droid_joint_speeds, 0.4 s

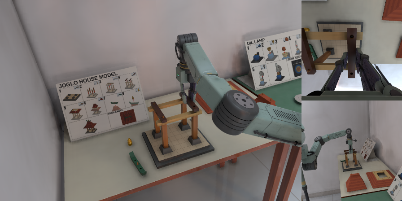R joints -76 113 78 89 67 101 -10, 684 235 225, 0 0 -100, -13 -99 0, 21. Torso joints 602. Base. Camera -42 701 768, 79 -32 -53, -43 -90 -10

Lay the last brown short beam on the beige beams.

[-0.01, -0.04, 0.03, 0.05, 0.03, -0.05, -0.02, 1.00, 0.000, 0.000, 0.000, 0.000]
